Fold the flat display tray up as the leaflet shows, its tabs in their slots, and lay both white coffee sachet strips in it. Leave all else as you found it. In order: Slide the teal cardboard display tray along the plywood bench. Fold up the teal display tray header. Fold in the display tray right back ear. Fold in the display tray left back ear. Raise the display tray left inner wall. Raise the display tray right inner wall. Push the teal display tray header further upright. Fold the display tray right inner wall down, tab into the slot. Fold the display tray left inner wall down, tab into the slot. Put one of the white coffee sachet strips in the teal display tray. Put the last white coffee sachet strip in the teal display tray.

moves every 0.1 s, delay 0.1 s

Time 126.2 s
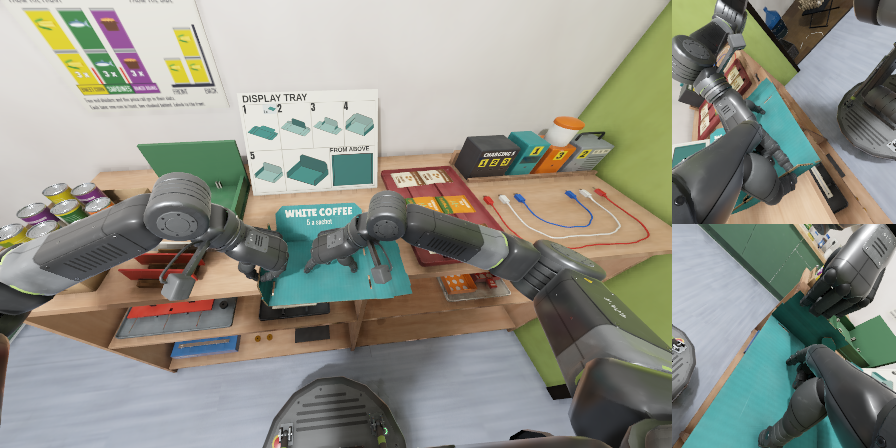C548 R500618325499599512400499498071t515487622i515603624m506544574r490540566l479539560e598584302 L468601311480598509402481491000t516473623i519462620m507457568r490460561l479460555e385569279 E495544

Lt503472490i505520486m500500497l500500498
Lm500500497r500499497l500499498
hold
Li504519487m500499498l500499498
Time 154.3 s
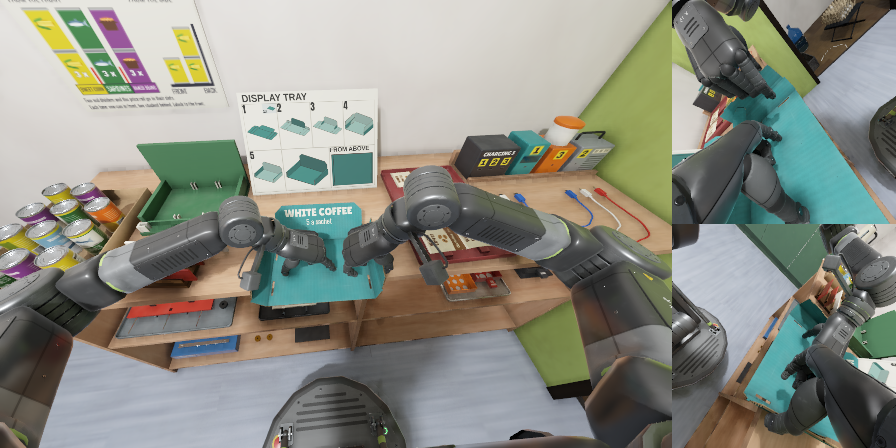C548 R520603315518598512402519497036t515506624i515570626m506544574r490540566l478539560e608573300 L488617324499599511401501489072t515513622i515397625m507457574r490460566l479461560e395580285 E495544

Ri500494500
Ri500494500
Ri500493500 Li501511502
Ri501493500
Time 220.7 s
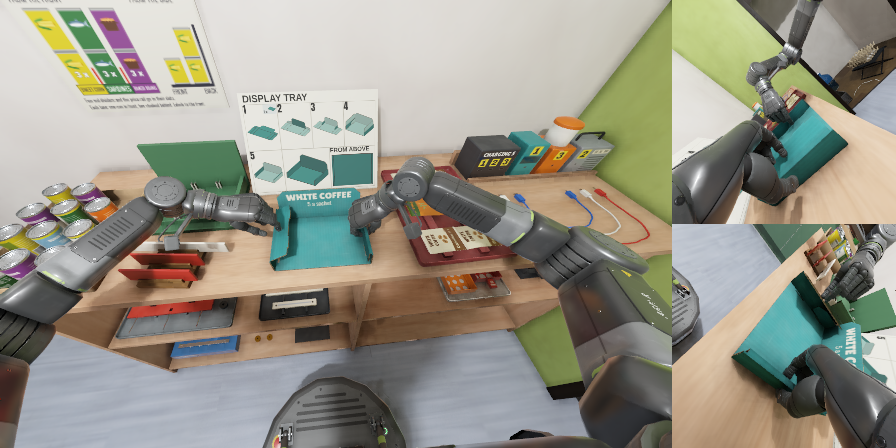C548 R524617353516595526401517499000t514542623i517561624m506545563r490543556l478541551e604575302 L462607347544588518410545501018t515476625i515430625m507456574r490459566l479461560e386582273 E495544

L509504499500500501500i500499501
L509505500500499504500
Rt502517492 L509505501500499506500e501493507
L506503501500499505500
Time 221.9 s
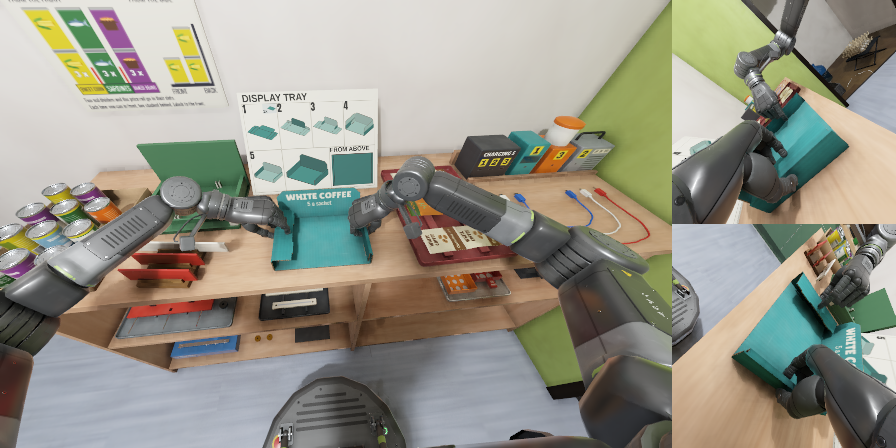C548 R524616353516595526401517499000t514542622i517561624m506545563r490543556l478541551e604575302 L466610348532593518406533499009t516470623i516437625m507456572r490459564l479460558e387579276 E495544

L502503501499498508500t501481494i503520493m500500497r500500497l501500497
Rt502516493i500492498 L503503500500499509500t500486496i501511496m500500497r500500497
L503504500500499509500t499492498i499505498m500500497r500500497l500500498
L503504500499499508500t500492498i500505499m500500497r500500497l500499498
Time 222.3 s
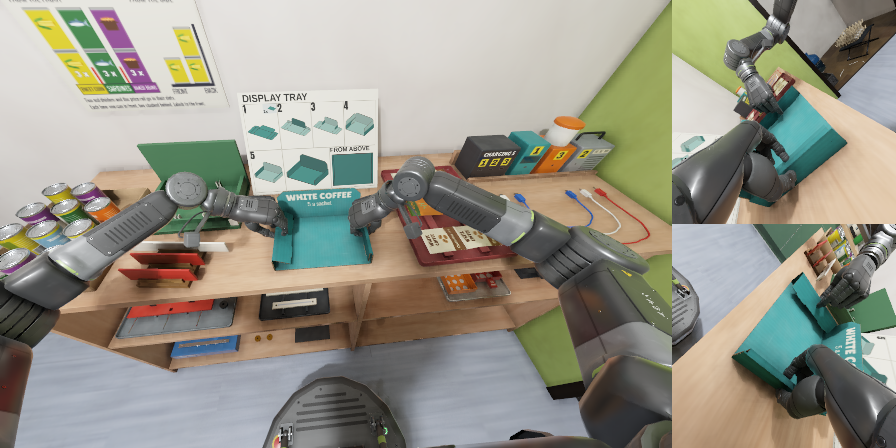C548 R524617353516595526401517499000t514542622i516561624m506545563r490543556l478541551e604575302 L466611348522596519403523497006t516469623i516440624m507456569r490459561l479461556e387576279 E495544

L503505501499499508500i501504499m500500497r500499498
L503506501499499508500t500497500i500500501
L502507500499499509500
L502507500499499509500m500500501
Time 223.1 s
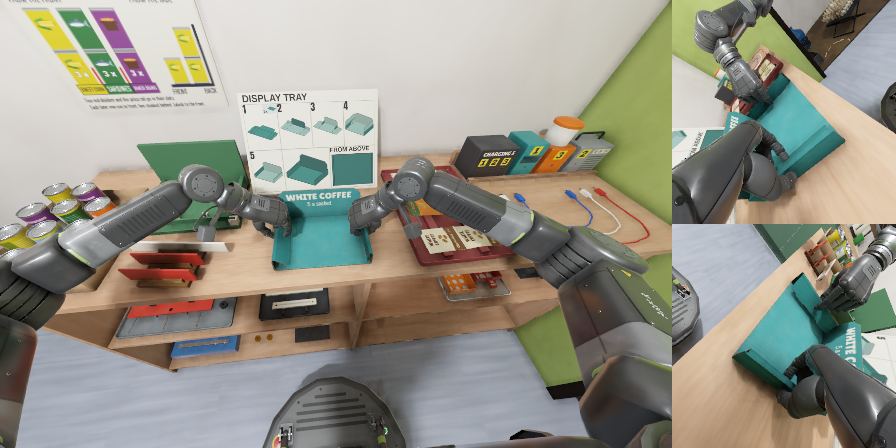C548 R524617353516595526401517499000t514542622i516561624m506545563r490543556l478541551e604575302 L466612348500598518400501493009t515471624i516438624m506456567r490458559l479460554e390571284 E495544

L500508501499499508500m500500501r500500501l500500501
L499508501499499508500t501494499i500503500
L499507500499499507500
L499507500499498507500m500500501
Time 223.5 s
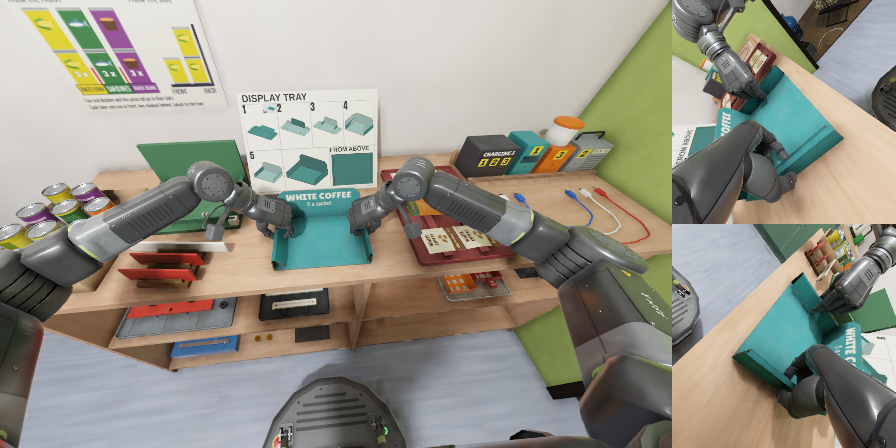C548 R524617353516595526401517499000t514542622i516561624m506545563r490543556l478541551e604575302 L466614348492598517401493492008t516470623i515437624m506456568r490458560l478460555e392570286 E495544

L499506500499498508500
L499506501499499508500t501494498i501504499
L498507501499499506500t501493498i501506499m500500499r500500499l500500499
Lt501491498i501507499m500499498r500500498
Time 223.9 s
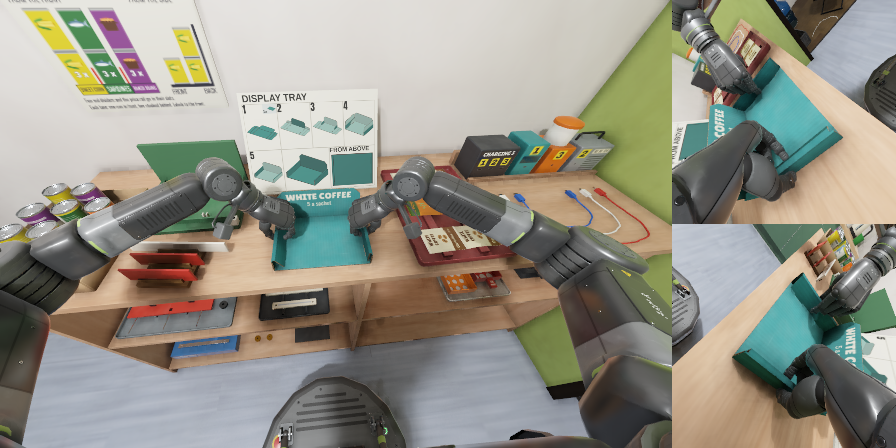C548 R524617353516595526401517499000t514542622i516561624m506545563r490543556l478541551e604575302 L466614348483597516402484490008t516470623i516438624m506456568r490458560l478460555e394568289 E495544

L497506500t501490498i501507499m500500497l500499498
Lt501488497i501508498m500500497r500499498
Lt501491497i501507498m500499497r499499498l500499498
L499500501500500500500t500493498i500505499
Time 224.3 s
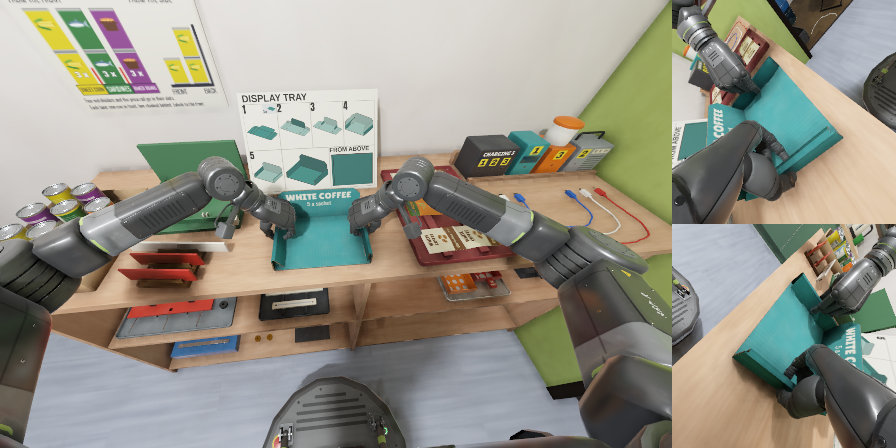C548 R524617353516595526401517499000t514542622i516561624m506545563r490543556l478541551e604575302 L466614348482597516402484490008t516470624i516438624m506456564r490458558l478459553e394568289 E495544

Lr500499498
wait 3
L500499500500500500500
hold
hold
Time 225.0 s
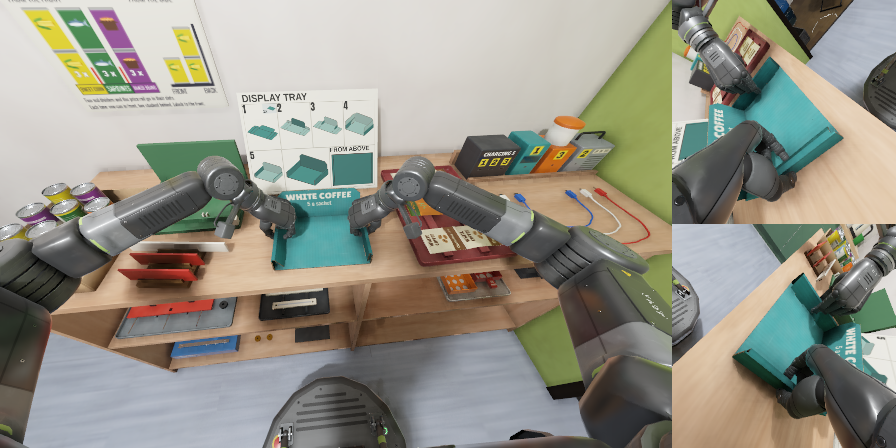C548 R524617353516595526401517499000t514542622i516561624m506545563r490543556l478541551e604575302 L466614348483597516402484490009t516470624i515438624m506455563r490457556l478458552e394568289 E495544

hold
L500501500t500494498i500503499
L499504499500500501500t500498500i500501500
L498508498499500502500t500501500i500499500
L498508498
L498508499
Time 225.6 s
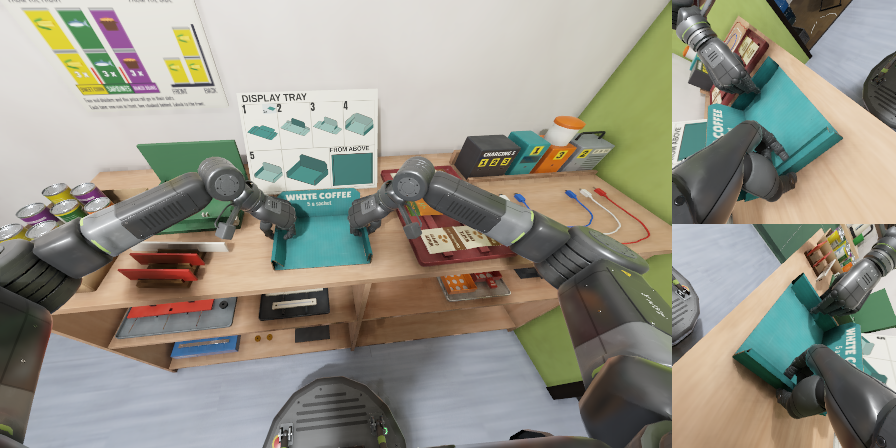C548 R524617353516595526401517499000t514542622i516561624m506545563r490543556l478541551e604575302 L466615348482597516402483490012t515472624i515436624m506455563r490457556l478458552e394568289 E495544

hold
hold
hold
Lt500493499i501504500m500502510r500503509l501502507
Lm500502509r500503508l501502506
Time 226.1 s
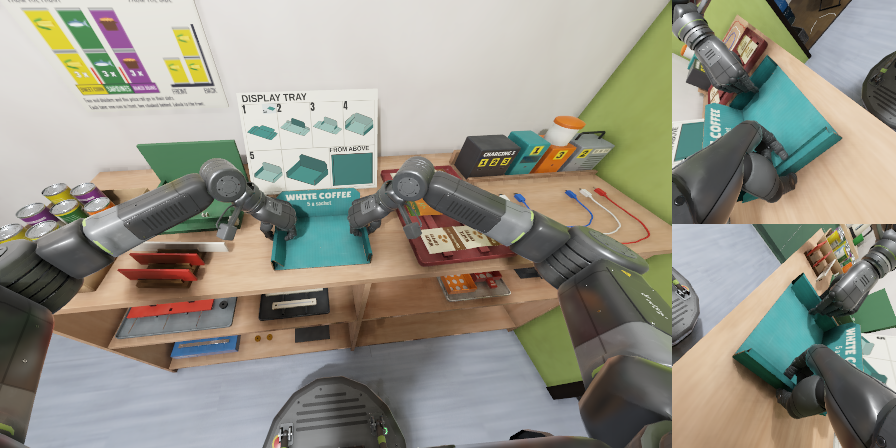C548 R524617353516595526401517499000t514542622i516561624m506545563r490543556l478541551e604575302 L466615348482597516402483490011t516472624i515436624m506456565r490458558l478459553e394569289 E495544

L497503499500500500500i501504499m500501507r500502506
L496503499500500499500i501505499m500499501
L496504499501500497500t500493498i501506498m500499499r500499499l500500499
L495503499501500497500i501508498m500500498r500499498
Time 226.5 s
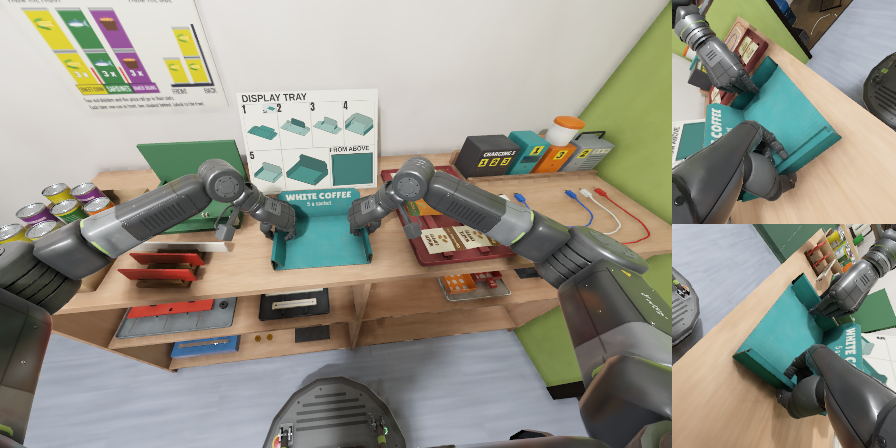C548 R524617353516595526401517499000t514542622i516561624m506545563r490543556l478541551e604575302 L466615348484597517402486490009t516470624i516435625m507456571r490460564l479460557e393569288 E495544

L495503499501501497500
L495503499500501497500t500493498i501510498l500500499
L495503499500501497500t501493498i502511497m500500499r500500499
L494503499501500497500t501492498i502513497
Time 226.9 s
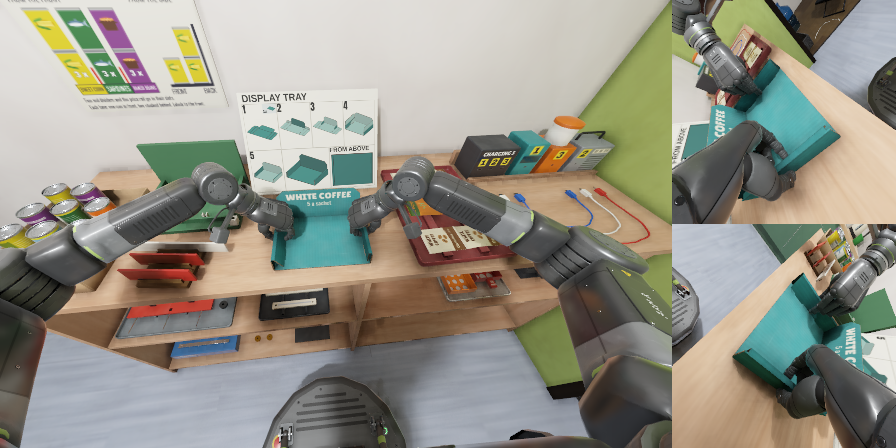C548 R524617353516595526401517499000t514542622i516561624m506545563r490543556l478541551e604575302 L465615348490598518401491491008t515468623i515435625m507457569r490459562l478460556e392570286 E495544

L494503499501500496500t501492498i502514496m500499499r500500499l501499499
L495503499501501496500t501491498i502515496m500500499
L495502499501501497500t501490497i502516495m500500498r500500499
L495502499501501497500t501490497i503518495l500500499
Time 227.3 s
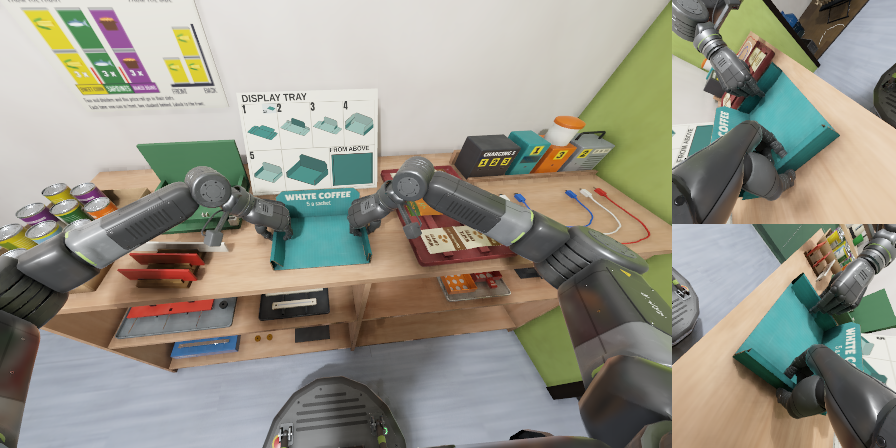C548 R524617353516595526401517499000t514542622i516562624m506545563r490543556l478541551e604575302 L465615348495598520400497492006t515467623i515435625m507456568r490459561l479460555e390571284 E495544

Ri502490497 Lt501489497i503518494r499499498
L496502500500500499500t501488496i503520493l500500499
Lt502488496i504521493m500499499
Lt502487495i504522492l500500499
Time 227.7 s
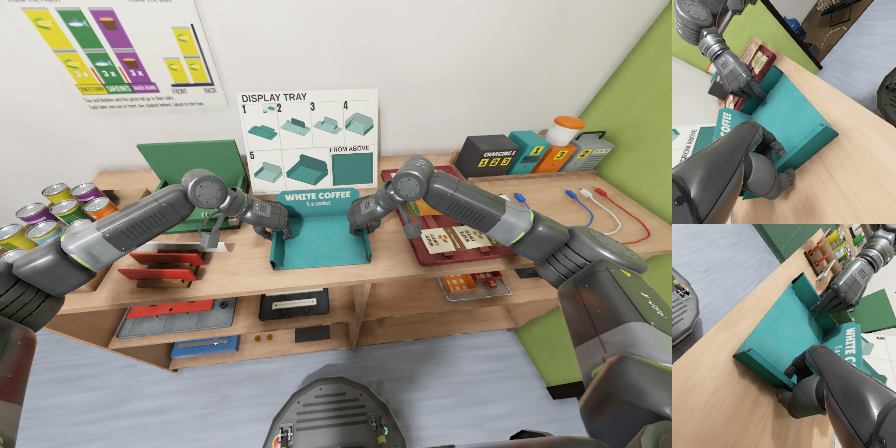C548 R524616353516595526401517499000t514542622i516562624m506545563r490543556l478541551e604575302 L464615348498598521400499492006t516466623i516435625m507456567r490458559l478459554e389572283 E495544

Lt502486495i504523491r500500499
Lt501485495i503524491m500500499
Lt501484494i504525490l501499499
L496502499500500500500
L496502499500500498500t502482493i504527489m500500499r500499499
L495503498501501495500
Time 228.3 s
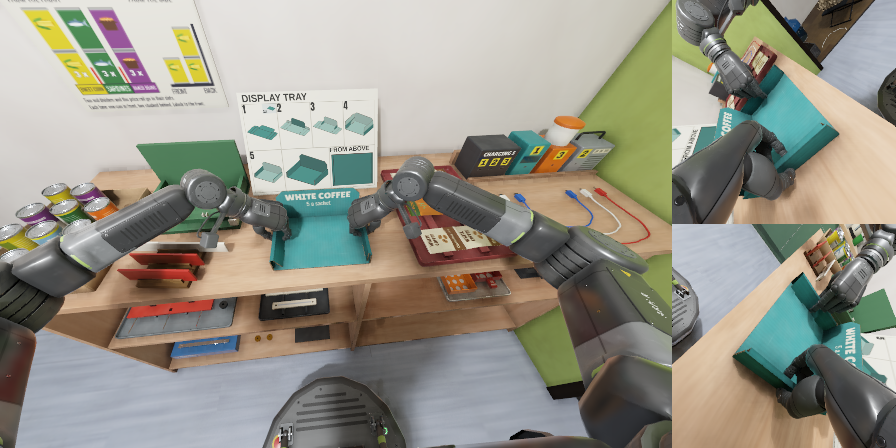C548 R524616353516595526401516499000t514543622i516562624m506545563r490543556l478541551e604575302 L464615348499598521400501492005t518466623i520435625m507456565r490458558l479459553e389572282 E495544

L494503497502502494500t500480493i500529487m500500498r500499498l500500499
L494504496502503494500t497477491
L494504497502503494500i494530486l500500499
L494503499502503493500
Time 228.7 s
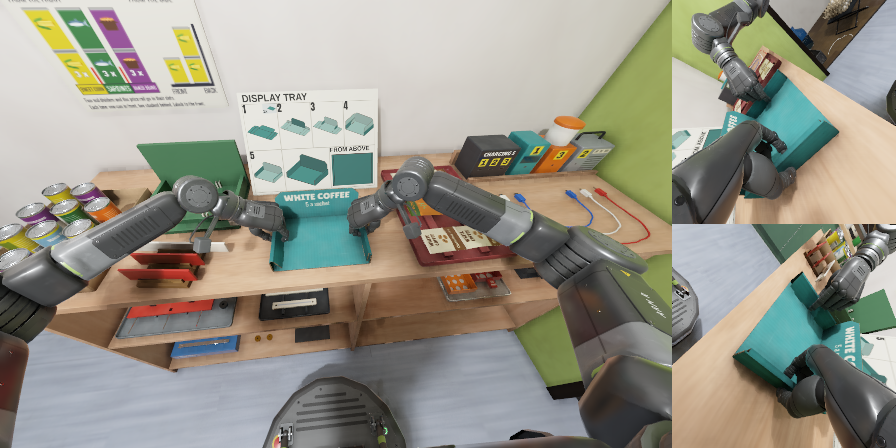C548 R524616353515595526401516499000t514543622i516563624m506545563r490543556l478541551e604575302 L464615347509597524401510495004t516464622i517435625m507456564r490457557l478459552e387575278 E495544

L495502500502502493500t504480492m500499499
L495501500502502493500
L495501500502502493500
L494501500502502493500
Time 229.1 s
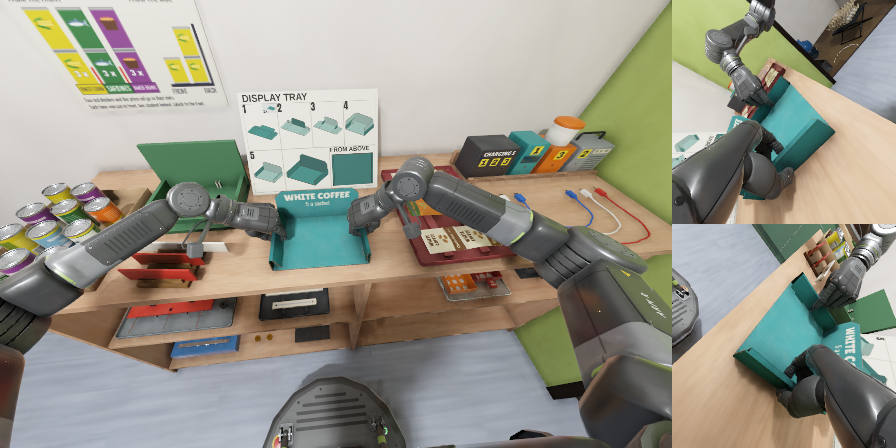C548 R524616353515595526401516499000t514543622i516563624m506545563r490543556l478541551e604575302 L463615347520594526402521499003t515463622i515435625m507455563r490457556l478458551e385577275 E495544

L494501500503501493500
L495501500503501493500
Lt505483493i506533484
L496500500
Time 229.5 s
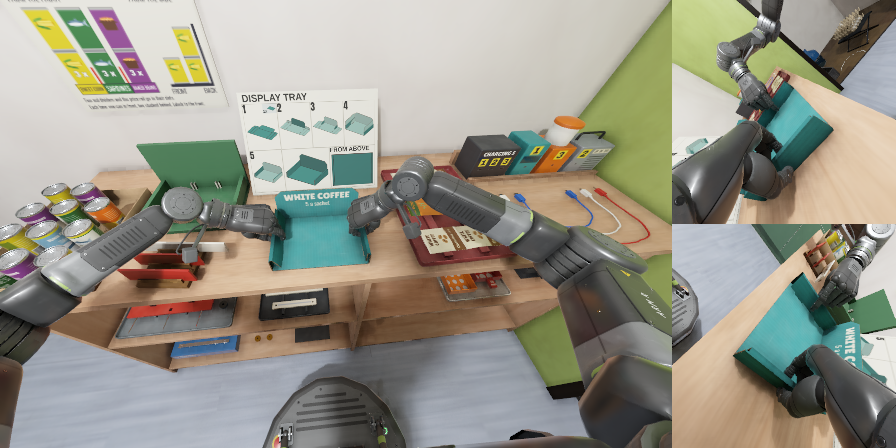C548 R523616353515595526401516498000t514543622i516563624m506545563r490543556l478541551e604575302 L463616347527592528404528501003t515462621i515434625m507455563r490457556l478458551e385580272 E495544

hold
Lt504485494
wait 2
L496500500499501497500
L496501500499501494500
L495501500499502493500
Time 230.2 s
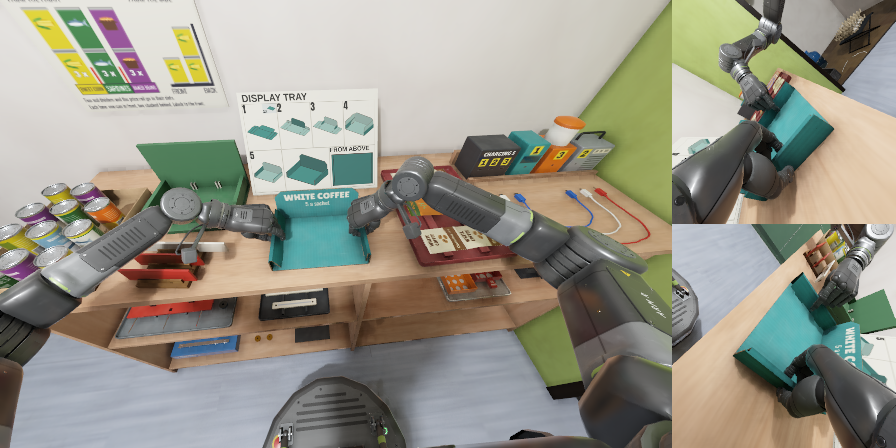C548 R523616353515595526401516498000t514544622i516563624m506545563r490543556l478541551e604575302 L462616347530591527405530501003t516462621i517434626m507455563r490457556l478458551e385581272 E495544

L496501499500502493500
L496500499500502493500t505486495
L496500499499501492500e500505496
L496501499499502492500
